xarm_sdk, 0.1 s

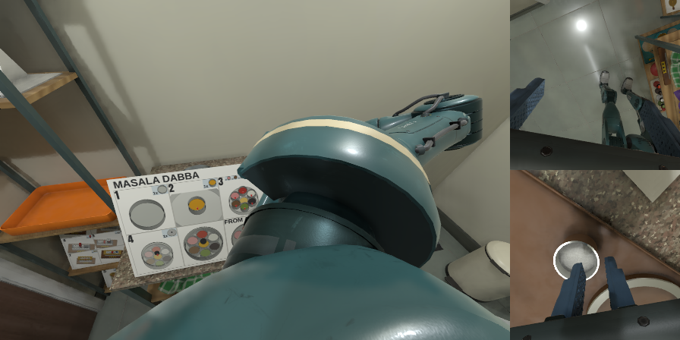R 127 -528 918, 1 0 -100, 100 -3 1, 24. L 439 330 1263, 0 0 -100, 0 -100 0, 110. Base. Head -66 43. Camera 63 -76 1440, 30 -67 -68, -91 -41 0
right.set_servo_cartesian([127.4, -528.5, 918.1, 179.6, -0.2, 88.0])
right.set_gripper_position(182)
left.set_servo_cartesian([438.8, 330.0, 1263.2, 180.0, 0.0, 0.1])
left.set_gripper_position(850)
base.move(0.0, 0.0, 0.0)
head.move(-66.0, 42.9)

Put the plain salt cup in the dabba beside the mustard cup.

right.set_servo_cartesian([129.6, -528.6, 910.1, 179.6, -0.2, 88.0])
left.set_servo_cartesian([438.9, 330.0, 1263.2, 180.0, 0.0, 0.1])
base.move(-0.1, -0.1, 0.0)
head.move(-65.8, 43.0)
